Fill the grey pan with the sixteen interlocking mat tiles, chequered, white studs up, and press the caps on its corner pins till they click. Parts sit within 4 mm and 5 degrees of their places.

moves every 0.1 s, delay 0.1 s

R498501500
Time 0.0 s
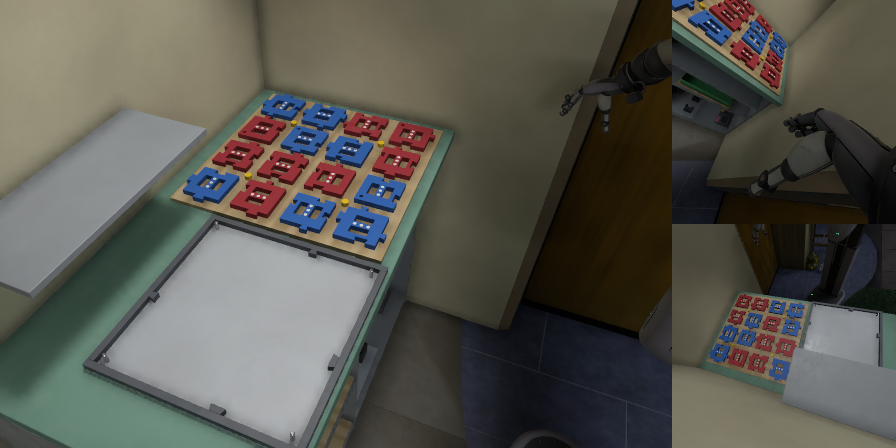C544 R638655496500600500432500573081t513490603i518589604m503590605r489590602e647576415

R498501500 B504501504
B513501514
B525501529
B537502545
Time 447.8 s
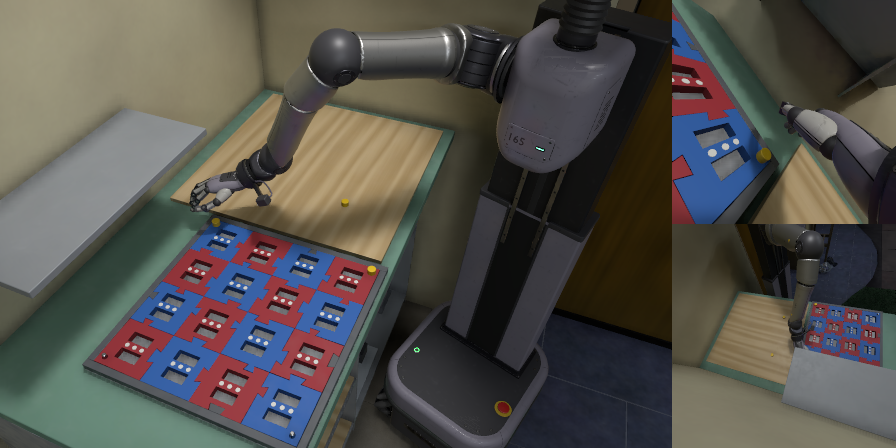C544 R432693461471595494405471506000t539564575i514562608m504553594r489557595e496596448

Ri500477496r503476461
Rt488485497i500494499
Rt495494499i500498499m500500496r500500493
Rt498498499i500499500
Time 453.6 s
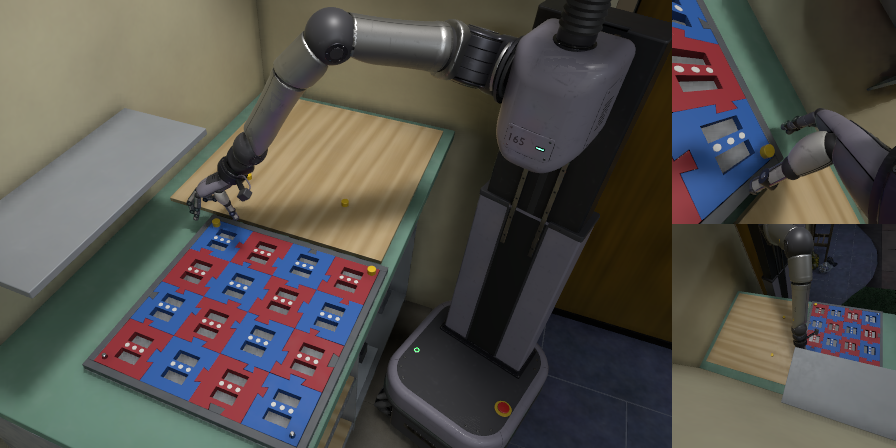C544 R432694461500600500400500505080t513491604i518582606m506585606r491534555e494591457

Rt500504501i502499500m500495500
R497504500500499500500t500512501i500488500m500488500
R497506500t500515501i500489500m500488500
R497509499t500511500i500493499m500488500
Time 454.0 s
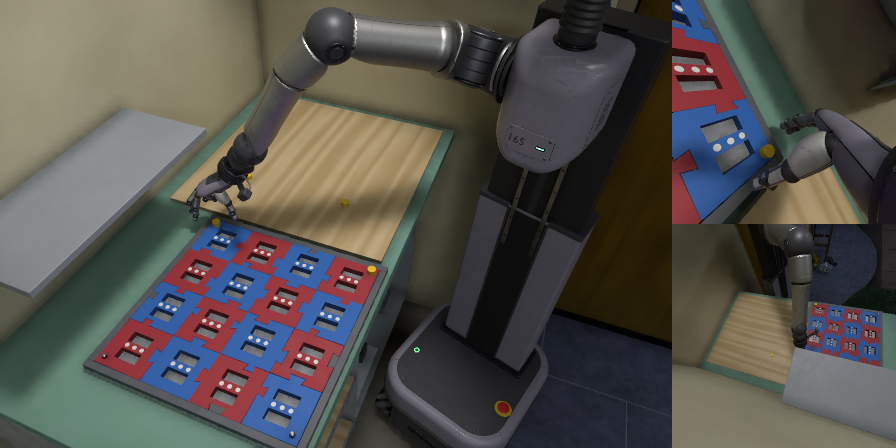C544 R432695461500600500400500505063t513501605i520576606m505578605r491534555e494592457

R498511499t499510499i500491499m500488500
R498511499t499511500i500489500m500488500
R498511500t500512500i500489500m500489500
R498509499t500504500i500495500m500495500
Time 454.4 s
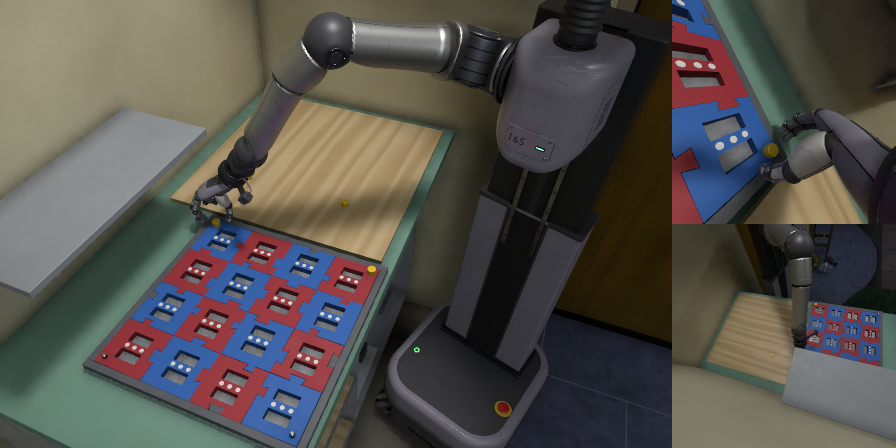C544 R432697461499600500400499504037t512514605i520565605m505564605r491534555e493594457

R498508499t500503500i500495500m500496500
Ri500498500
Rt501511498i500494499m500494498r500500499
Rt500503500i500498500m500498500r501500500
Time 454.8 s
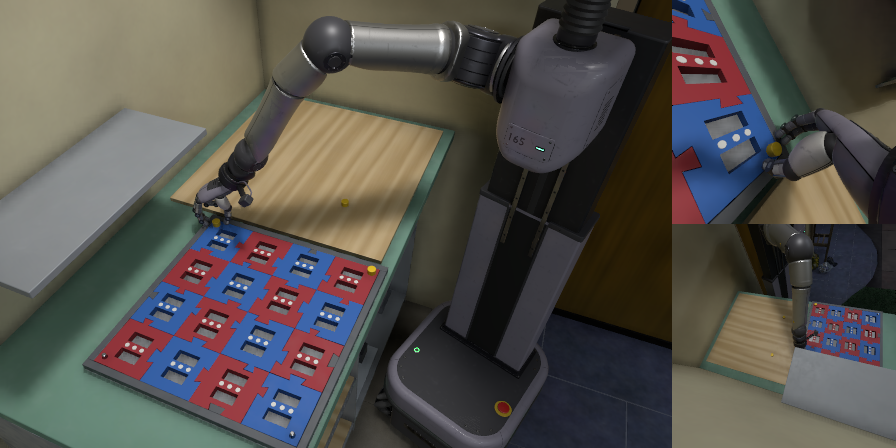C544 R432698461499600500400499505028t513519604i520560605m505559605r491534555e493595457

Ri501500500m500501500
Rt500497501i500502501r500500501
Rt500498500i500501500
Rt500505500i500494500m500491500
Rm500490500
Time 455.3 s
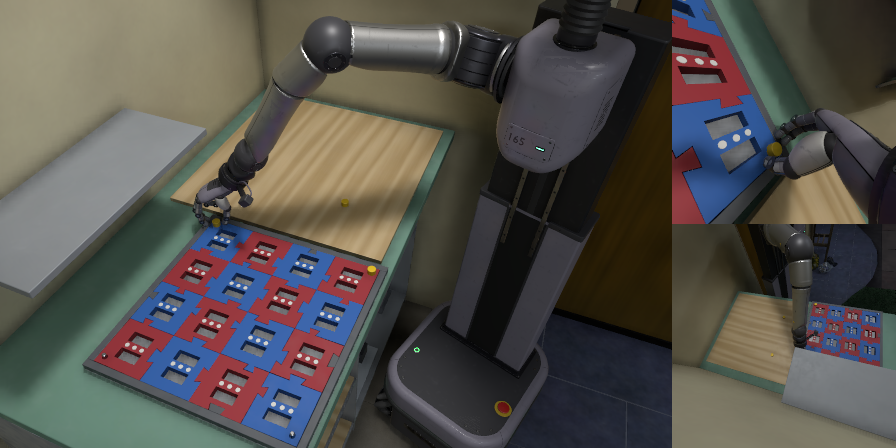C544 R432698461499600500400499504027t513519605i520560606m505559605r492534556e493595457

Rt500505500i500494500m500495500
Rt500504500i500494500m500496500
Rt500501500i500499500m500499500
Rt500505499i499498499m500498499r500500499
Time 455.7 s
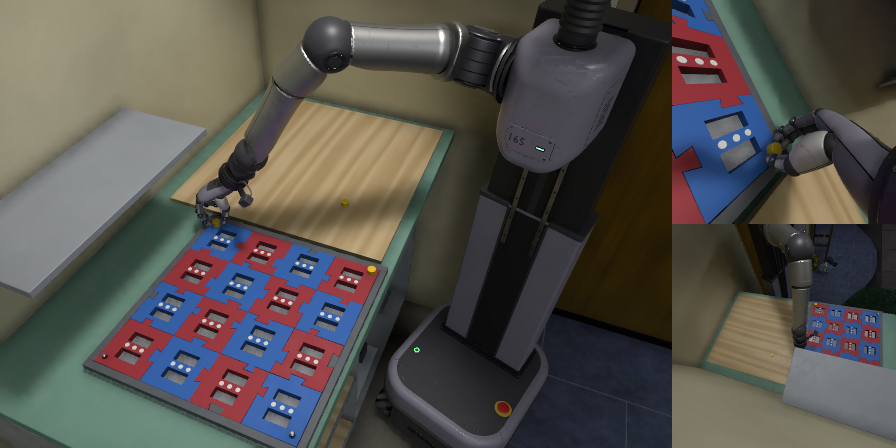C544 R432698461499600500400499504014t513525605i520551606m505551605r492534556e493595457

Rt500506498m500498499r500500497
Rt500504498i500500499
Rt500504499i500498500m500497499r500500497
hold
Rt500505499r500501498
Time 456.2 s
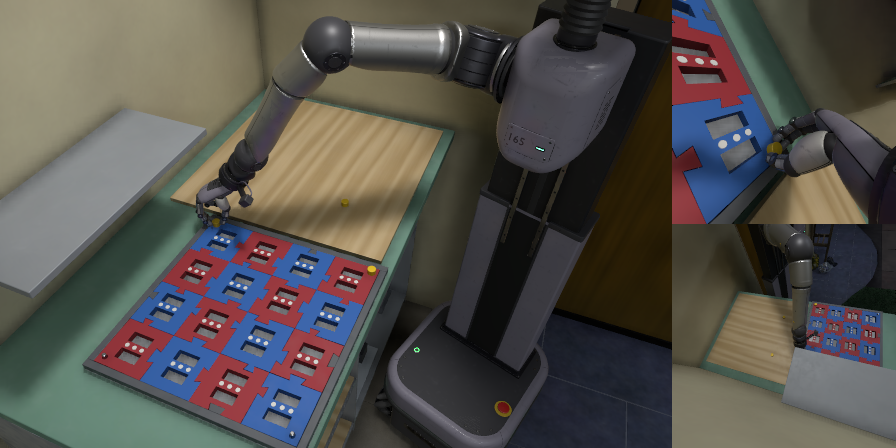C544 R432698461499600500400499504013t513525604i520551605m506550605r492534551e493595457

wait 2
R497502499t501506499
R497501499r500500499
R496500499i500498499
R496500499
Rt500507498m500497499
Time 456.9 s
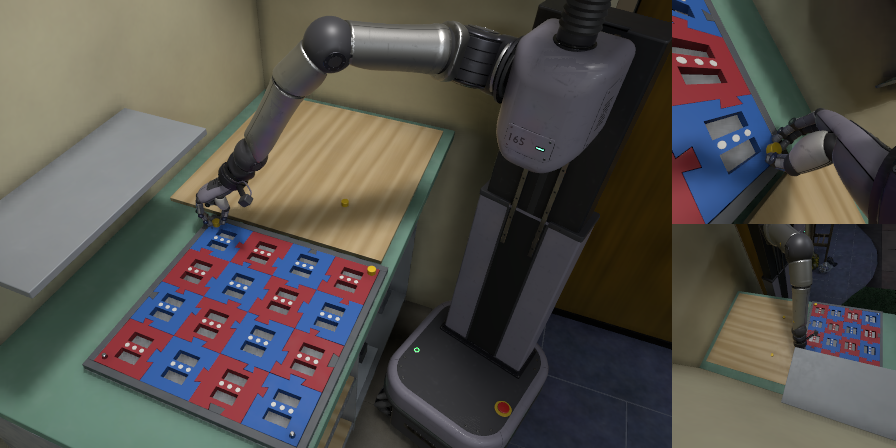C544 R432698461500600500400500505013t513525605i520550605m506550605r492535550e493595457

Rt500509498r500501499
hold
Rr500501499
Rt501508498
Rr500500499
Rt500504499i500499500m500498500
R497500499t499500500i500501500m500500501r500500501
R497497499t500499500i500502500m500502500r500500501
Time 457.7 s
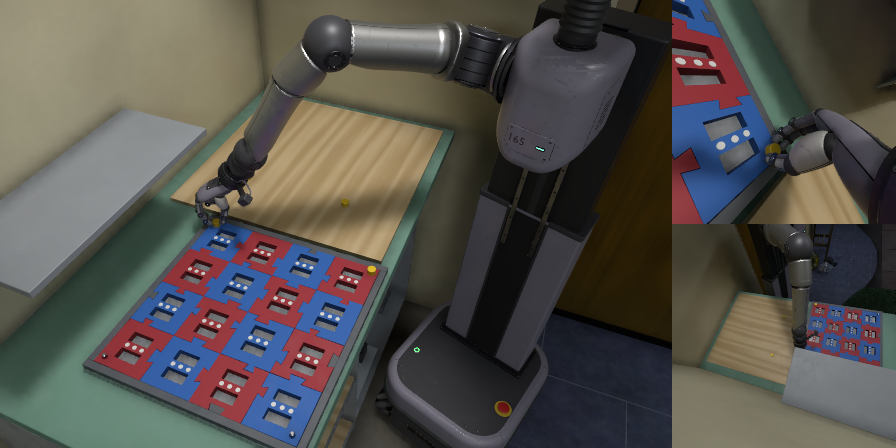C544 R432697461499600500400499504014t513523605i520550605m506550606r492536548e493594457

R498493499t500498500i500503500m500503499
R498489499t500497499i500504500m500504499
R498486499t500493499i500508500m500509500r500499501
R498486499i500508500m500509500r500499504
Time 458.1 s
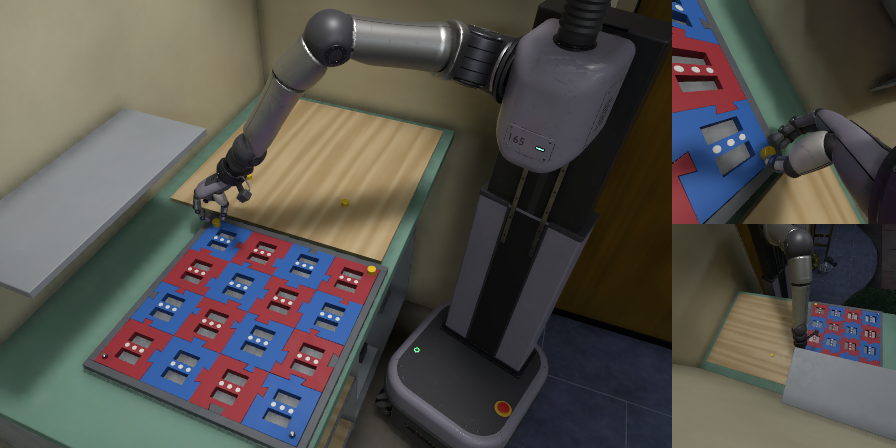C544 R431694460499600500400499504023t512520604i520555605m506555605r492535549e494591457

R498489499t500497500r500499504
R498494499r500499504
Rr500499503
hold
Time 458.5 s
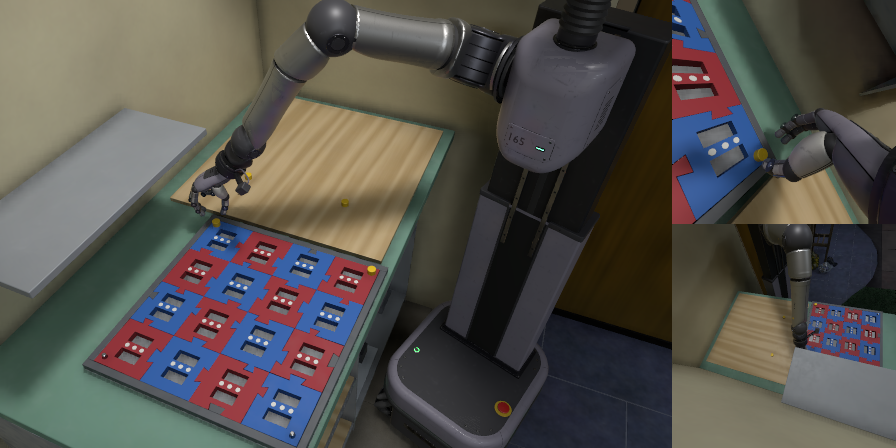C544 R432690460499600500400499505032t512517604i520561605m506561605r492534554e495588458

Ri500501500
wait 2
R498502500
hold
R498502502 B502501500
R499503503 B503501500
R499503503 B504502500
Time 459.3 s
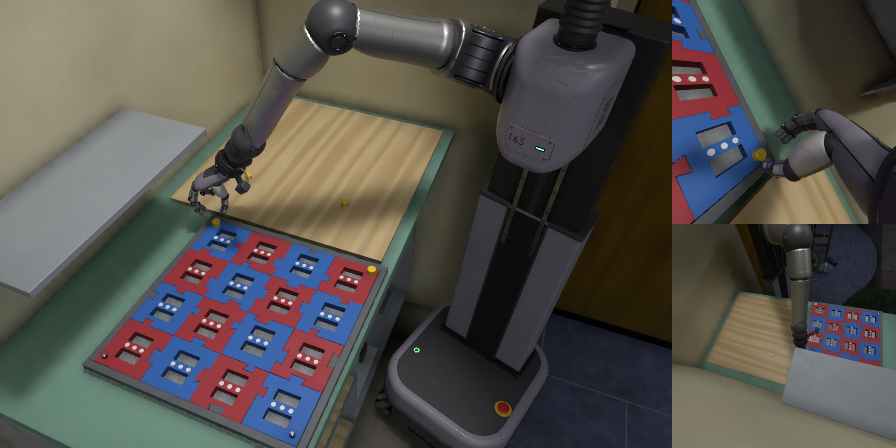C544 R431689461499600500400499505032t512517604i520562605m506561605r492534555e494587458

R500503504 B504502500
R500503506 B505502500
R501503507 B505502500
R501504508 B506503500
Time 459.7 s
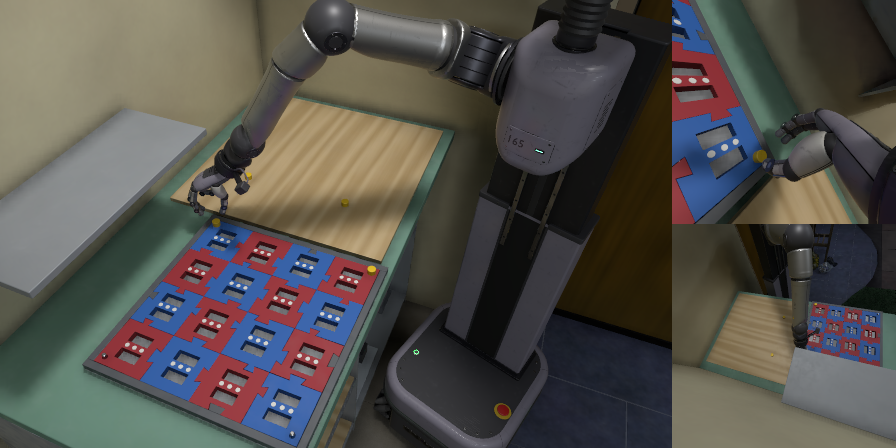C544 R431689460499600500400499504032t512517604i520562605m506561605r492534555e493587457

R501503509 B507504500
R502502509 B508504500
R502502510 B508504500
R502502511 B509504500
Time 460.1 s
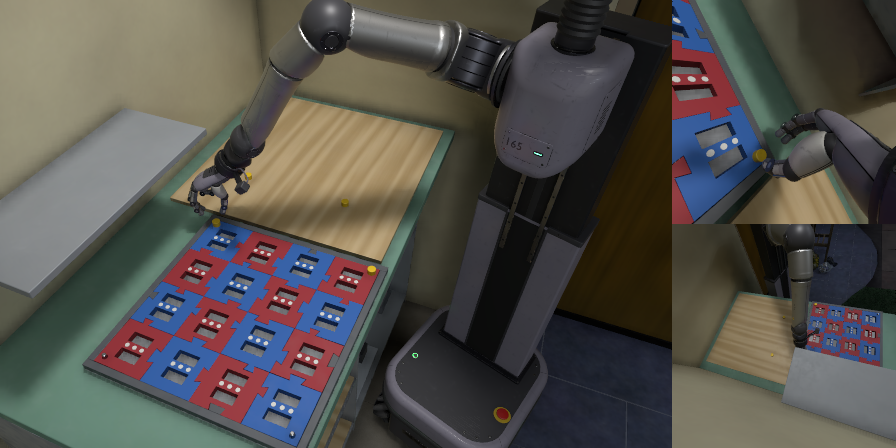C544 R431690460499600500400499505032t512517604i520562605m506561605r492534555e492586455

R503503512 B511505500
R503503513 B512505500
R503503514 B513505500
R503502516 B513505500
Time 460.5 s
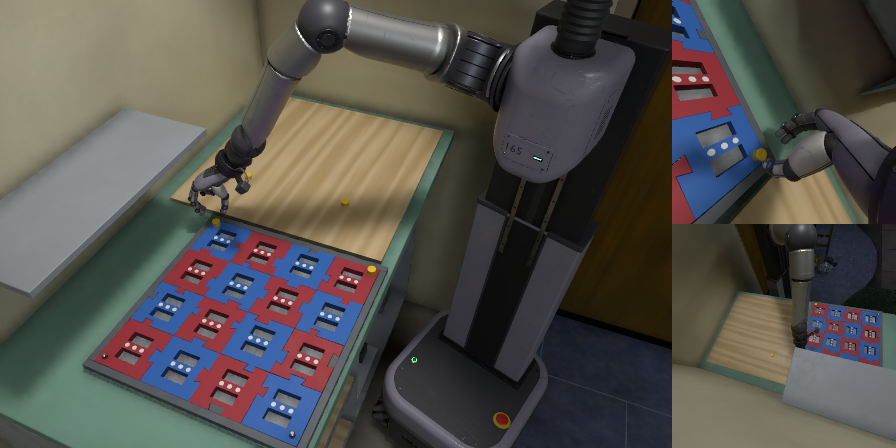C544 R432690460500600500400500505032t512517604i520562605m506561605r492534555e491585453

R504502518 B513505500
R504503518 B513506500
R504503518 B514506500
R503504518 B515506500
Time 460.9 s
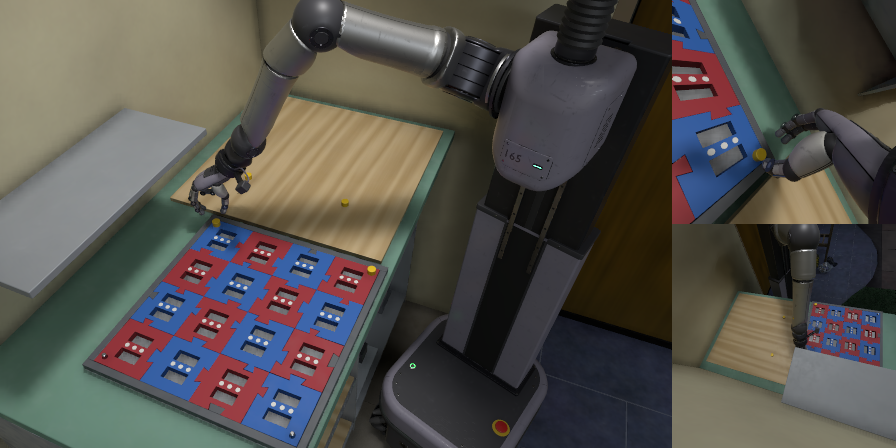C544 R432689460499600500400499505032t512517604i520562605m506561605r492534555e489584452

R503504519 B516506500
R504503520 B516506500
R507502521 B516507500
R507501521 B516507500
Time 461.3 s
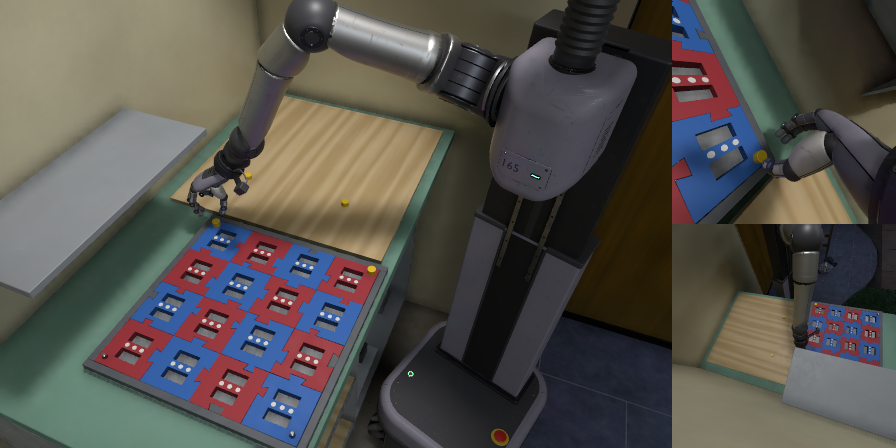C544 R431690460500600500400500504032t512517604i520562605m506561605r492534555e486583450

R507503521 B517507499
R505503518 B517507500
R504503519 B517507500
R505502522 B516507500
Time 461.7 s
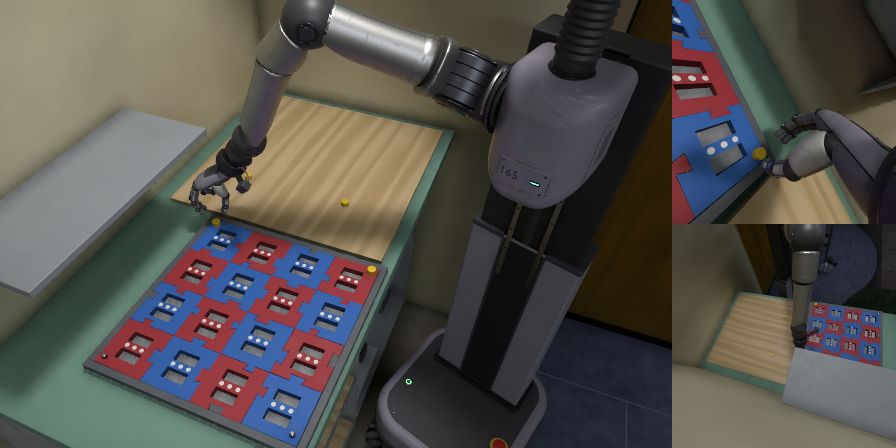C544 R432690460500600500400500505032t512517604i520562605m506561605r492534555e485582448

R506502525 B516506500
R506503526 B516507500
R506503524 B517507500
R506503521 B517507500
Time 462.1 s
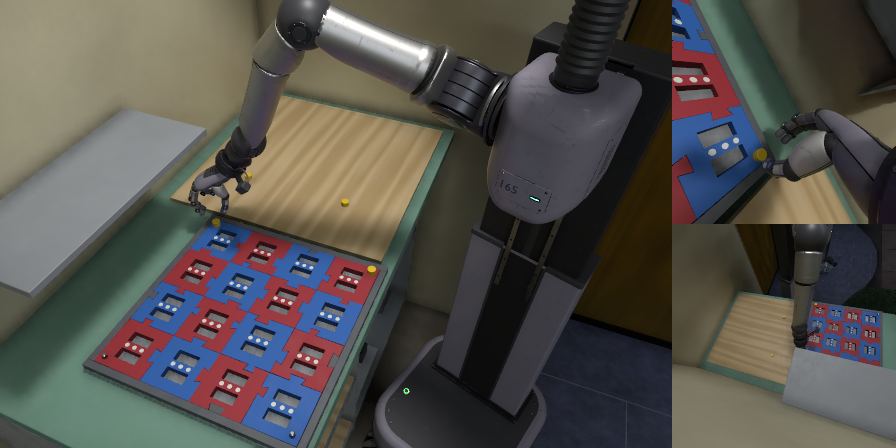C544 R432690461500600500400500505032t512517604i520562605m506561605r492534555e483582449

R506502520 B517506500
R505503522 B516507500
R505504524 B517507500
R505504525 B517507500
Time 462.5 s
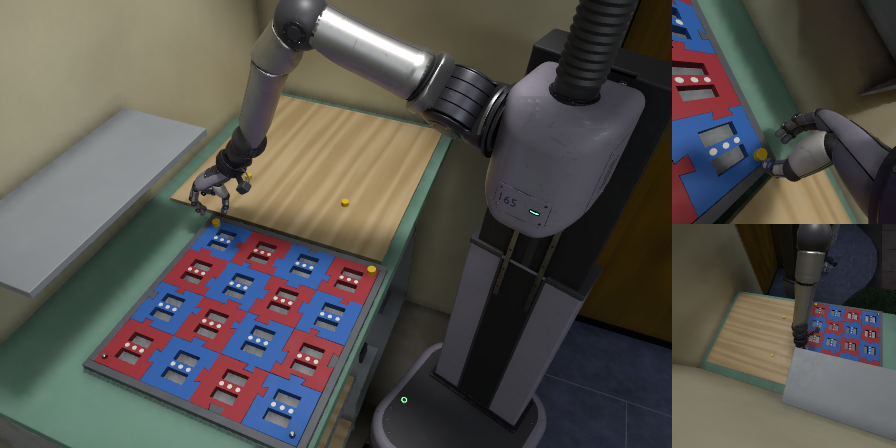C544 R432689460500600500400500505032t512517604i520562605m506561605r492534555e483582449

R505504523 B516506500
R504503519 B515506499
R505502515 B515507499
R505501513 B514506499
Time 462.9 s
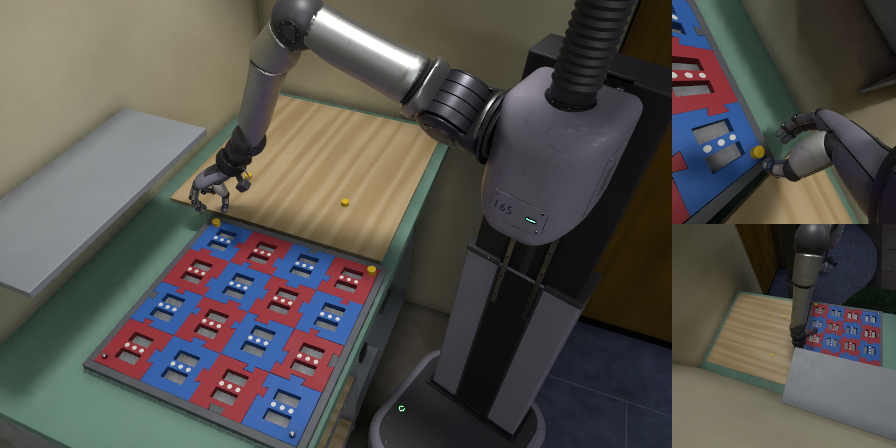C544 R432690462500600499400500505032t512517604i520562605m506561605r492534555e482581446

R505501515 B513506500
R504503518 B513505500
R504504520 B512505501
R503504518 B512504500
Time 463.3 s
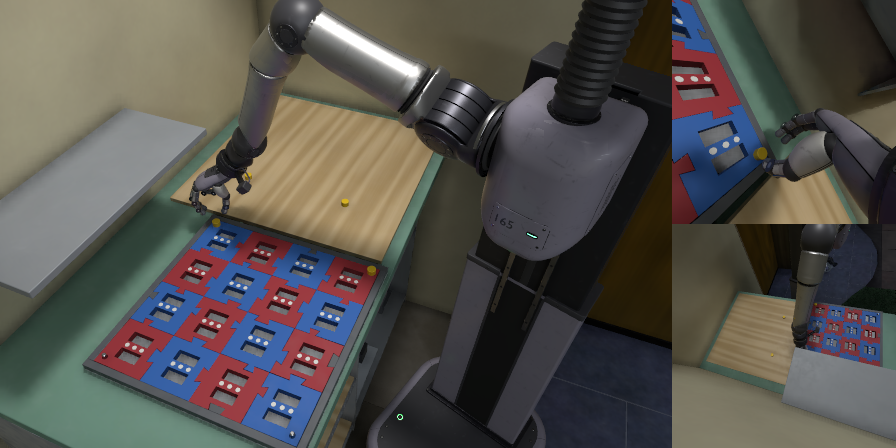C544 R432689461499600500400499505032t512517604i520562605m506561605r492534555e481582445

R502503516 B511504500
R502503514 B511504500
R502503513 B510504500
R503502513 B510504500
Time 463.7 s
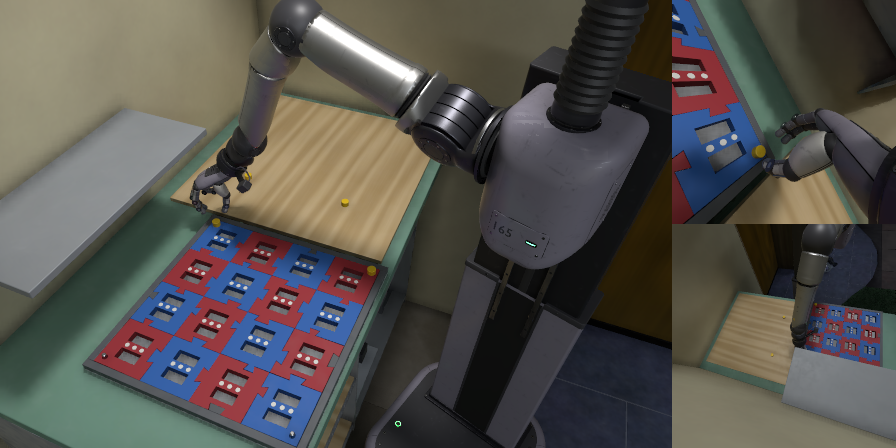C544 R432690461500600500400500505032t512517604i520562605m506561605r492534555e481582443

R503502512 B509504500
R503502511 B508504500
R502502509 B506503500
R501502509 B506502500
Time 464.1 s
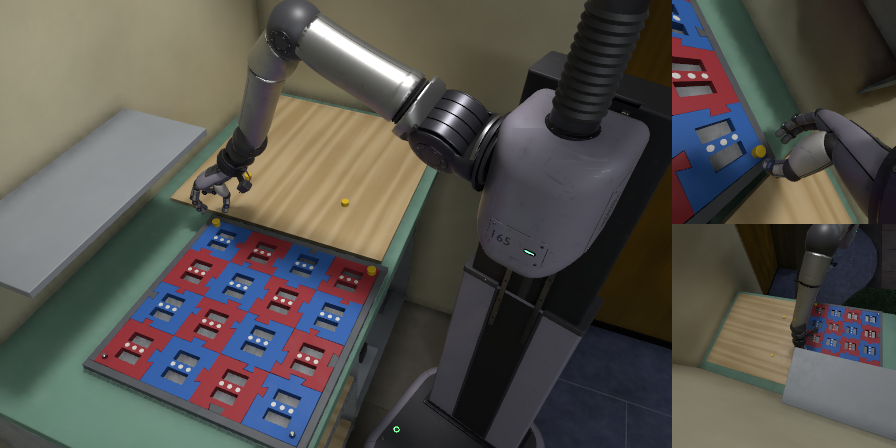C544 R432690462499600500400499505032t512517604i520562605m506561605r492534555e480583441

R500503508 B505502500
R500503507 B505502500
B503502500
R500502503 B503501500
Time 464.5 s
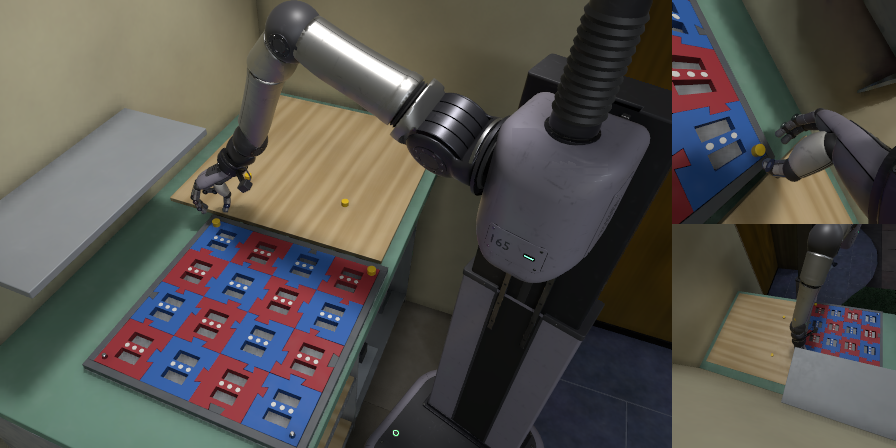C544 R433690462500600500400500505032t512517604i520562605m506561605r492534555e480583439

R499502503
hold
hold
hold
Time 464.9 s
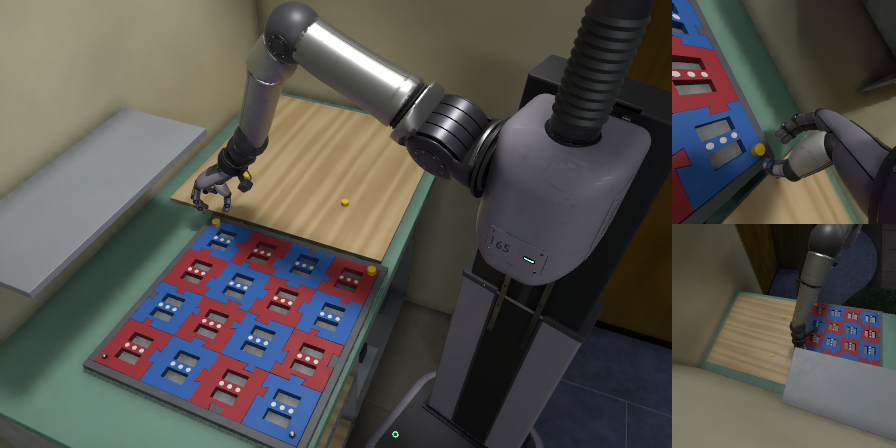C544 R433690462500600500400500505032t512517604i520562605m506561605r492534555e480583439

hold
R501501508500502500500e500495495
R503501518499503500500e497498493
R506502531499505501500e494504493
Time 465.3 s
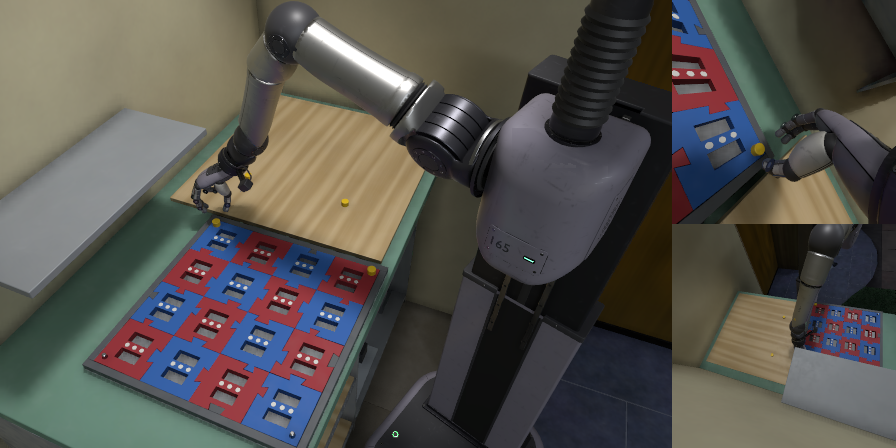C544 R433690463499600500400499506032t512517604i520562605m506561605r492534555e479583439

R508504539499507501500e495509498
R511505548499508502500
R513504554499509502500
R515503558498510502500
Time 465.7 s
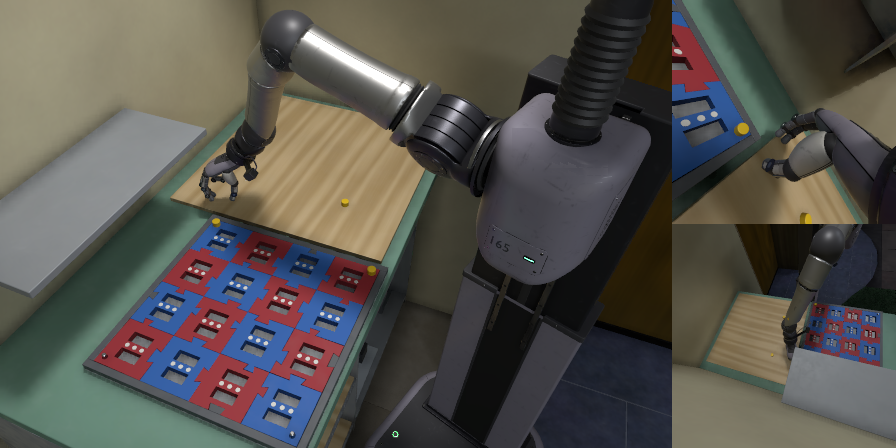C544 R436690474498600499401498512032t512517604i520562605m506561605r492534555e478587439

R515503558498510502500
R514504554498510502500
R512506549499509502500
R510508541500507502500
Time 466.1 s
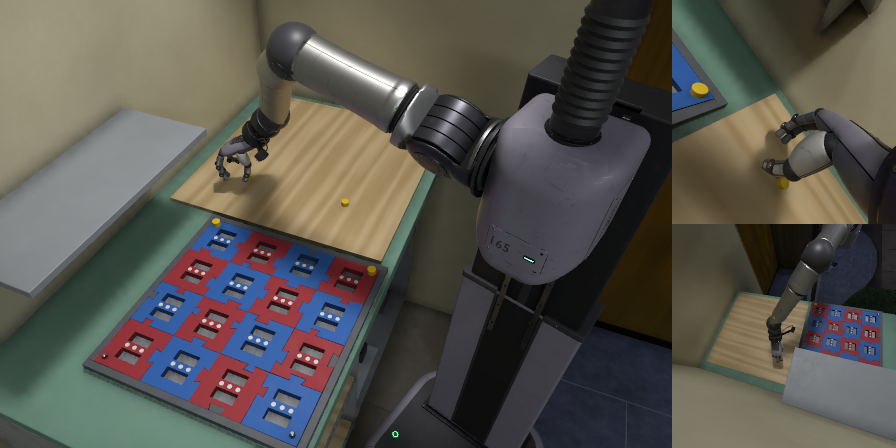C544 R441690494495600496403496524032t512517604i520562605m506561605r492534555e480595446

R508509532500506501500
R505509520
R502508511
R500507504
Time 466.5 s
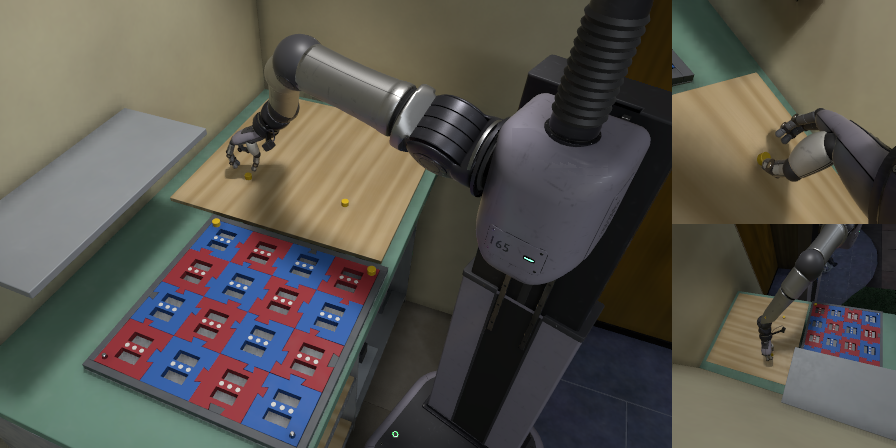C544 R444692504494600496405495530032t512517604i520562605m506561605r492534555e481600449

hold
hold
hold
R498508500t500504500i500497500m500497500
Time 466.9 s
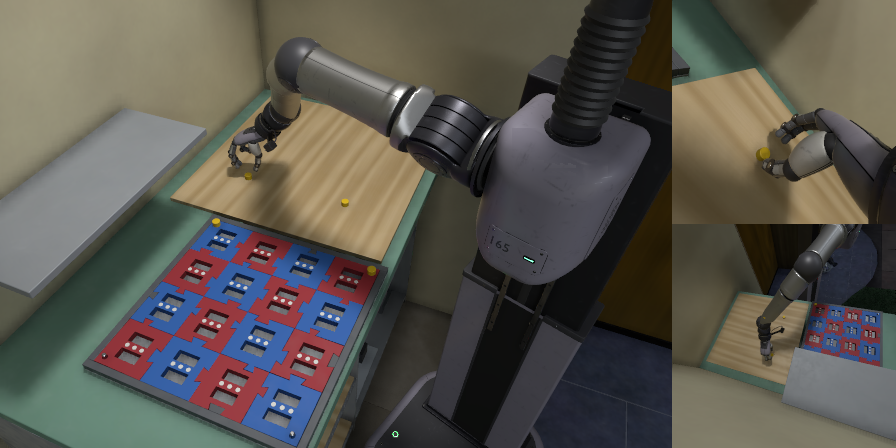C544 R445693505493600497405495531032t512517604i520562605m506561605r492534555e481601450

R498512500t501505499i500499500m499498500
R497517500t501514497i499495499m499494498r500500498
R496519500t500502500i499500500m500499500r500501500
R497518500t500508498i499496499m500496499r500500499
